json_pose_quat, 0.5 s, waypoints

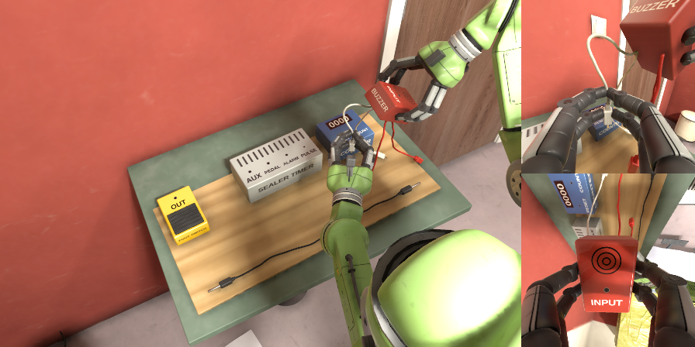R 504 -136 300, 24 63 -74, -97 9 -23, 63, tips 18 -40 147, 18 39 146, -18 38 147, -18 -41 147. L 522 -51 208, 78 -63 -1, -63 -78 1, 0, tips 17 3 146, 18 -7 147, -18 -12 145, -18 12 145. Base. Camera 25 379 956, 56 -23 -80, -47 -88 -8
{"right": {"position": [0.504, -0.136, 0.300], "rotation": [0.327, -0.657, 0.663, 0.149], "gripper": 0.063, "thumb": [0.018, -0.040, 0.147], "index": [0.018, 0.039, 0.146], "middle": [-0.018, 0.038, 0.147], "ring": [-0.018, -0.041, 0.147]}, "left": {"position": [0.522, -0.051, 0.208], "rotation": [0.236, 0.670, -0.235, 0.663], "gripper": 0.000, "thumb": [0.017, 0.003, 0.146], "index": [0.018, -0.007, 0.147], "middle": [-0.018, -0.012, 0.145], "ring": [-0.018, 0.012, 0.145]}, "base": [0.000, 0.000, 0.000]}

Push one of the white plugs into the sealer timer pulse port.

{"right": {"position": [0.503, -0.136, 0.302], "rotation": [0.325, -0.656, 0.664, 0.150], "gripper": 0.049, "thumb": [0.019, -0.011, 0.139], "index": [0.019, -0.006, 0.130], "middle": [-0.017, -0.006, 0.130], "ring": [-0.017, 0.001, 0.133]}, "left": {"position": [0.522, -0.051, 0.209], "rotation": [0.237, 0.669, -0.235, 0.664], "thumb": [0.018, -0.026, 0.127], "index": [0.018, 0.034, 0.117], "middle": [-0.018, 0.024, 0.122], "ring": [-0.018, -0.024, 0.123]}}
